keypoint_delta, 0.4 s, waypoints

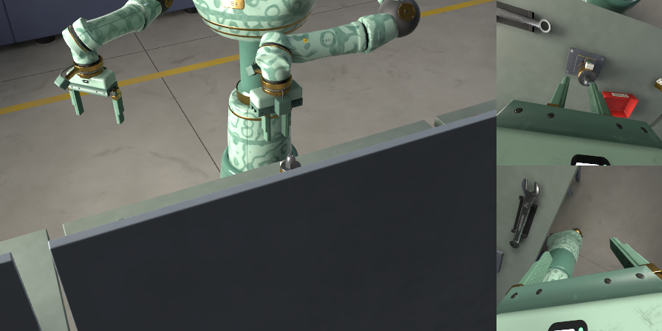R -404 837 1291, 0 100 0, -92 0 38, 110. L 37 829 1175, 0 100 0, 91 0 41, 36. Base. Camera 1927, -2 62 79, 100 4 0

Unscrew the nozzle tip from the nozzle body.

R500500500 L535522492504501471495501531 B500500500
